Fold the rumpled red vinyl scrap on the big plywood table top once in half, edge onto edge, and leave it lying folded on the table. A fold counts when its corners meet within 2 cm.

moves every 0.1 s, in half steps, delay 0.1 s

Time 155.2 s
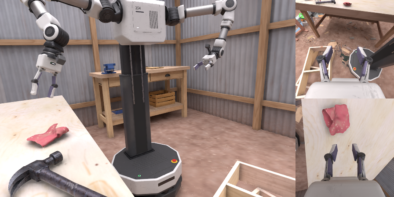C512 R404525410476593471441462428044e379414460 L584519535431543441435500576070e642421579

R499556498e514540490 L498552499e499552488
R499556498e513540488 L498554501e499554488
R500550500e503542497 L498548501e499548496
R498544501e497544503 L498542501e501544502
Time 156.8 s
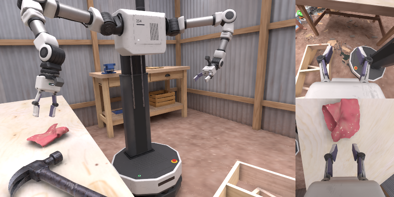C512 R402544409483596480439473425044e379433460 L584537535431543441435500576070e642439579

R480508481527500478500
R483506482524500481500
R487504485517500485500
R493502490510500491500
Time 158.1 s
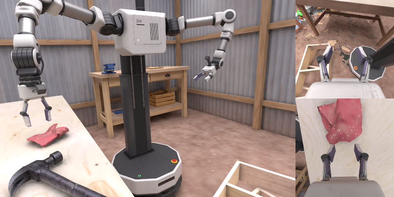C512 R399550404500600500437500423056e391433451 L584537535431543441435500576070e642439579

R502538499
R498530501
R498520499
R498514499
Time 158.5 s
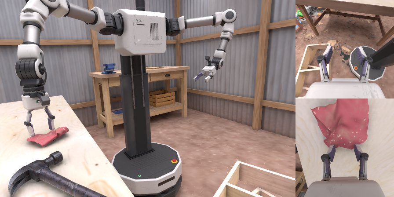C512 R400558404500600500437500423056e399438446 L584537535431543441435500576070e642439579

hold
R498502501
hold
hold
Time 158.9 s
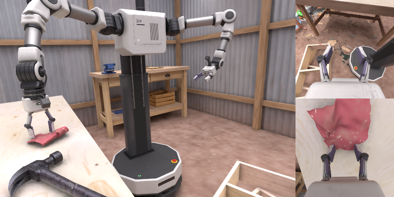C512 R400560404500600499437500423056e400439445 L584537535431543441435500576070e642439579

R498504499
R498508499
R498512501
R498514501
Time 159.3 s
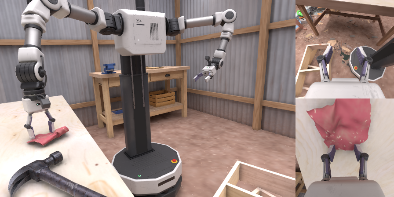C512 R400560404500600499437500423056e400439445 L584537535431543441435500576070e642439579

R498516501
hold
R496514499
hold
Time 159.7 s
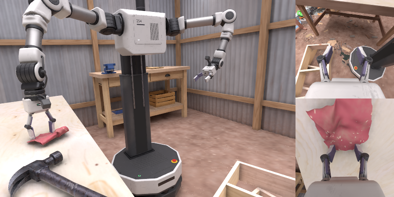C512 R400560404500600499437499423057e401440444 L584537536431543441435500576070e642439579

R498514501502500499490
R498516501500500500490
hold
R496516501
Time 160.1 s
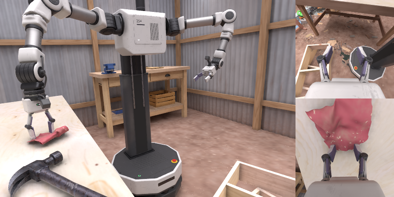C512 R400560404501600499437500423049e401440444 L584537536431543441435500576070e642439579

R496516499502500501495
hold
R496516501
hold
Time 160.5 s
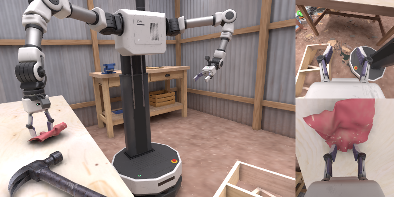C512 R400560404500600500437500423046e401440444 L584537536431543441435500576070e642439579

R496516501500500500490
R496514501500500500490
hold
hold
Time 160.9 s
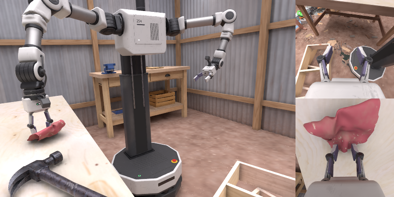C512 R400560404501600499437500423038e401440444 L584537536431543441435500576070e642439579

R496516501501500502494
hold
hold
R496516501502500499490
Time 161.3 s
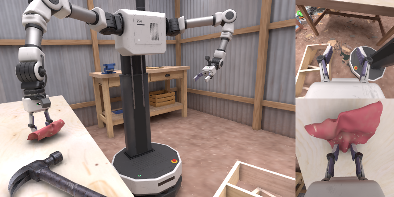C512 R401560404500600499437500423034e401439444 L584537536431543441435500576070e642439579

hold
R496516501501500502500
hold
hold
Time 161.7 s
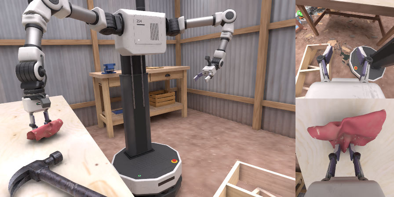C512 R401560404500600499437500422025e401439444 L584537536431543441435500576070e642439579

R496516501500500500490
R496514501500500500490
R494512502502500501491
R494510502502500501491
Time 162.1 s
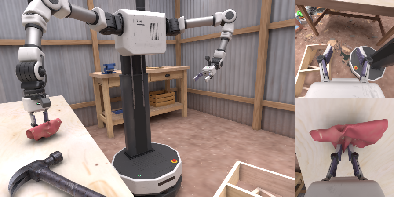C512 R401559404501600499437500422017e400439445 L584537536431543441435500576070e642439579

R496510501501500502492
R498510501500500500495
hold
hold
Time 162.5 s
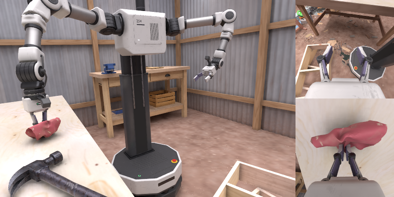C512 R400560404501600499437500422005e400439445 L584537535431543441435500576070e642439579

hold
R498508499
R498508499501500502490
hold
hold
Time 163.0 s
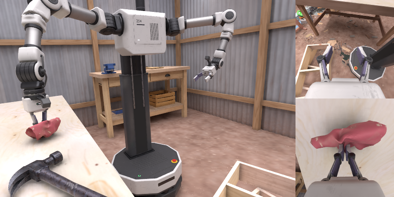C512 R400560404500600499437500422004e400439445 L584537535431543441435500576070e642439579

R498510499
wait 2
R496506501
R496502501502500499510
R498502499
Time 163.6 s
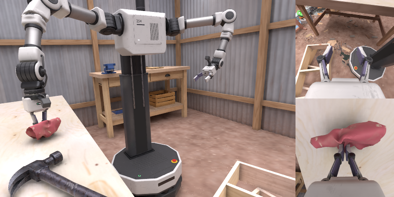C512 R400559404500600499437500422003e400439445 L584537535431543441435500576070e642439579

R498502499502502499516
hold
R500500500500500500508
R499498498
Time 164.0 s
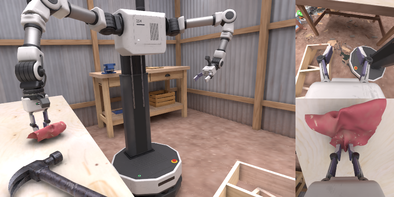C512 R400559404500600500436501423024e400439445 L584537535431543441435500576070e642439579

R498494499500500500507
R496492501
R498488501500500500504
R498478501
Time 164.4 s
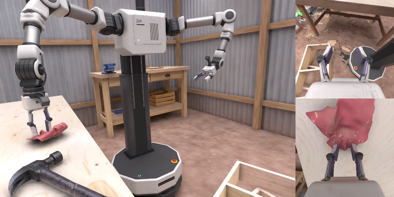C512 R400558404500600500437500423039e399438445 L584537535431543441435500576070e642439579

R498470501
R498464499
R498464501
R498468501
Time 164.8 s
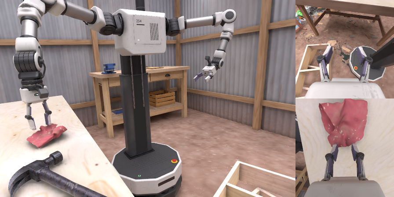C512 R400550404500600500437500423040e394434449 L584537535431543441435500576070e642439579

R498478501
R498488499
hold
hold
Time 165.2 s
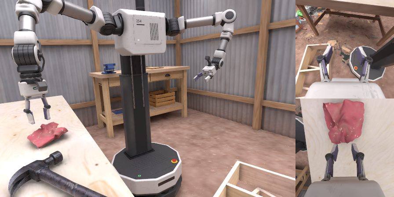C512 R400546404500600500437500423040e390431452 L584537535431543441435500576070e642439579

R498502501
R498502499500502500503
R499498490500514500500
R503496481500526500504
R503498472500534500500
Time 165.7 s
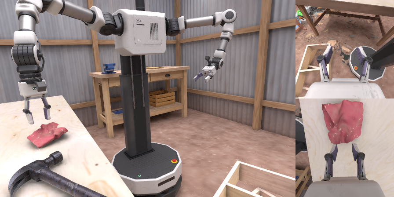C512 R400546403500600500433500425043e390431451 L584537535431543441435500576070e642439579

R502502468500536500500
R502508470500536500500
R502514477498532501500
R500522485498522501500
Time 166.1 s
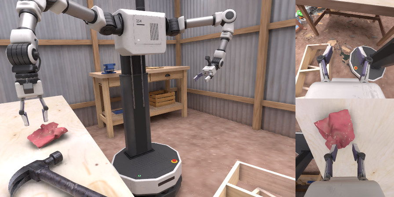C512 R401546397500600501416500445044e398432447 L584537535431543441435500576070e642439579

R498526492500510500500
R497528497
R498528499
R496526501498500499500
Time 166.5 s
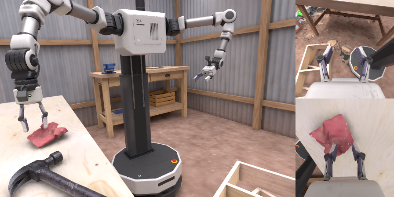C512 R402551395500600501411500455044e404436443 L584537535431543441435500576070e642439579

R496524501
R498520501
R498516501500500500500
hold
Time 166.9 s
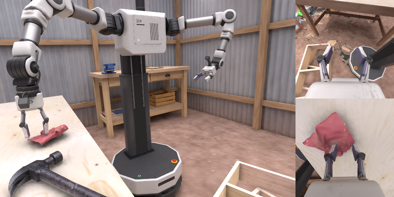C512 R402556395500600500411500455044e406440442 L584537535431543441435500576070e642439579

hold
hold
R498506501
R498516499
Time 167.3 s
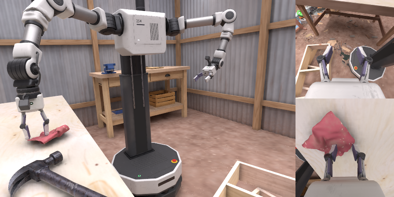C512 R402557395500600500411500455044e406440442 L584537535431543441435500576070e642439579

R498522499
R498522501
R499518502
R496514501498500501497
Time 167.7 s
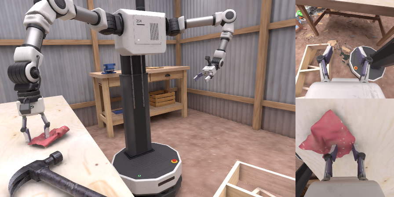C512 R402560395500600500411500455045e409443441 L584537535431543441435500576070e642439579

R494512500501500502508
R494514500501500502490
hold
R496514501499500502505
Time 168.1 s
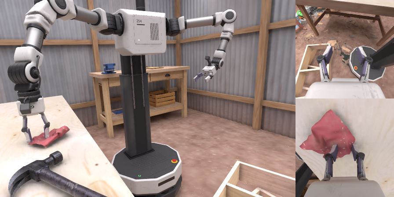C512 R402560395501600500411501455036e409444441 L584537535431543441435500576070e642439579

R494516500499500502508
R494516500501500502500
hold
hold
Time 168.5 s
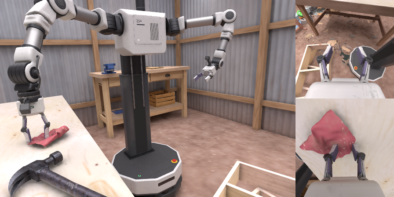C512 R402560395501600500411500455044e408444441 L584537535431543441435500576070e642439579

hold
R496512501501500502493
hold
R496514499500500500495
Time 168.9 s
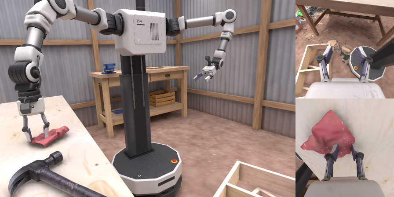C512 R402560395500600500411500455039e409443441 L584537535431543441435500576070e642439579

hold
R496516499501500502495
hold
R496516499
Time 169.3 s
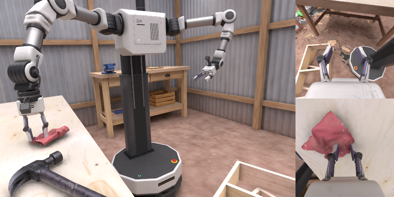C512 R402559395501600500411501455033e408444441 L584537536431543441435500576070e642439579

R496516499499500502500
hold
hold
R496516499501500502492
hold
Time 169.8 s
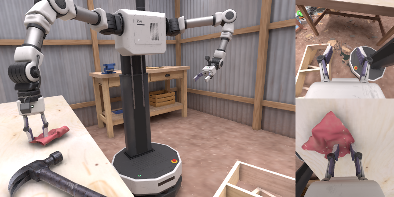C512 R402559395501600500411501455032e408443441 L584537536431543441435500576070e642439579

hold
hold
R493516498499500502494
hold
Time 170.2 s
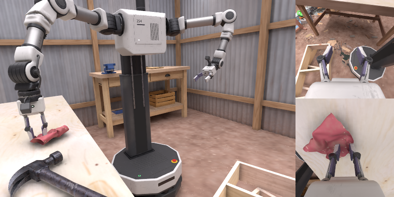C512 R402559395501600500411501455026e409443441 L584537536431543441435500576070e642439579

hold
R496514499
hold
hold
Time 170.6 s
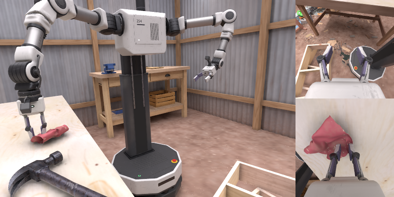C512 R402559395500600500411500455022e408443441 L584537536431543441435500576070e642439579

hold
R496514499500500500494
hold
hold
R496514499501500502500
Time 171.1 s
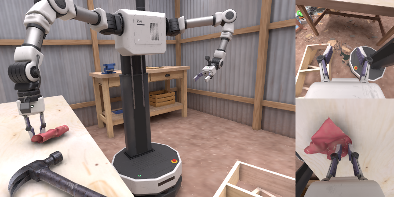C512 R402559395501600500411500455018e408443441 L584537535431543441435500576070e642439579

R496514499501500502493
R496512499
hold
hold
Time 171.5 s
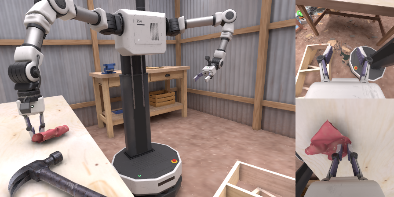C512 R402559395500600500411500455014e408443441 L584537535431543441435500576070e642439579

R496510499
R496508499500500500496
R498508499500500500509
R498508501500500500494
R498508501500500500494
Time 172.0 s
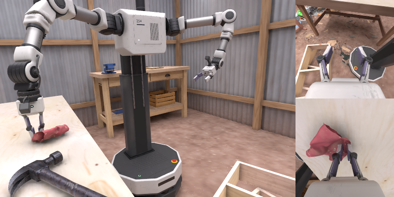C512 R402559395500600500411500455012e408443441 L584537535431543441435500576070e642439579

R498510501500500500494
R498510501500500500495
R498510501500500500495
hold
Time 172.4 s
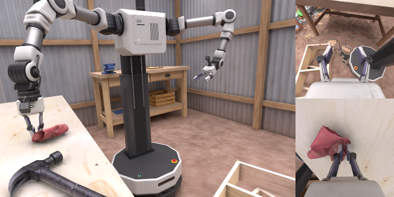C512 R402559395500600499411500455008e408443441 L584537535431543441435500576070e642439579

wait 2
R498504501
R498500501
R498498501
R498494501
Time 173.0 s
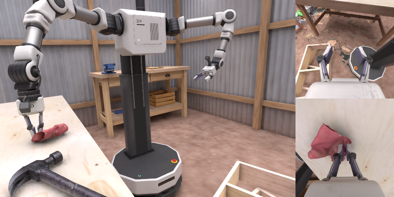C512 R402559395500600499411500455007e408442441 L584537535431543441435500576070e642439579

hold
R496500501502500499512
hold
R498500499502498499516
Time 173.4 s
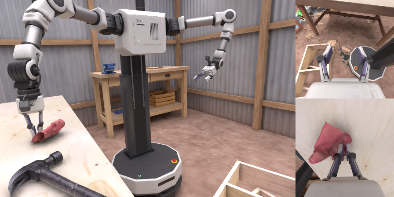C512 R402558395500600500411500455012e407442441 L584537535431543441435500576070e642439579

R498498501
R498496501500500500508
R498490501
R498484499500500500504
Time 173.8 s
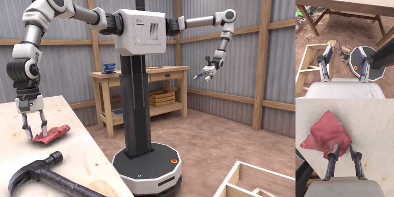C512 R402557395500600501411500454036e407441442 L584537535431543441435500576070e642439579

R498474499
R498468501
R499464502
R497464505500498500506
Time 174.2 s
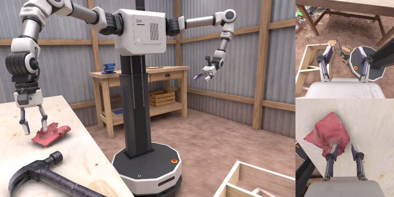C512 R402552395500600501411500454040e404437443 L584537535431543441435500576070e642439579

R495466512500484500500
R493474521500470500506
R492484525502464499500
R491492527502464499504
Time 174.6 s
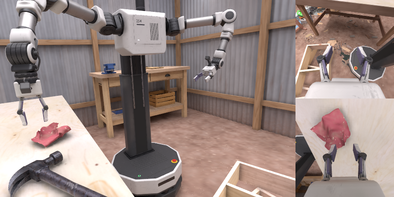C512 R401544397500600500417500444052e396431448 L584537535431543441435500576070e642439579

R492498525502464499500
R493502519500466500500
R495502512500478500500
hold
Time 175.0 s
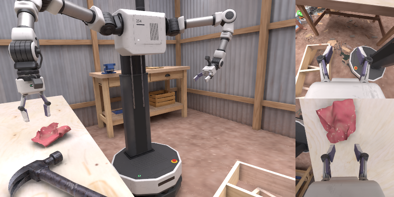C512 R400543402499600500435500424056e389430453 L584537535431543441435500576070e642439579

hold
hold
R503502497500486500500
R507500496499472498500
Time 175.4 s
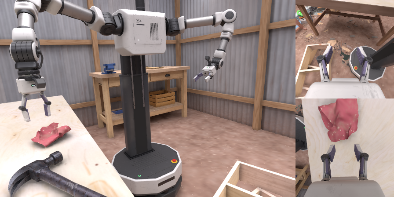C512 R400543403500600501437500422056e388430453 L584537535431543441435500576070e642439579

R510500497499466498500
R510502497500466500503
R508504498500466500500
R510504497500466500500
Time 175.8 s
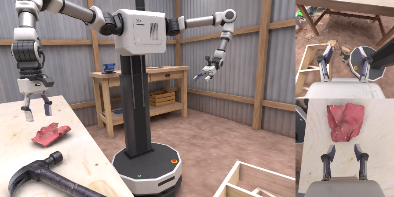C512 R402543402500600500457500410059e391430452 L584537535431543441435500576070e642439579

R510506499500466500500
R508506500499466498500
R508506498499466498500
R510506497500466500503
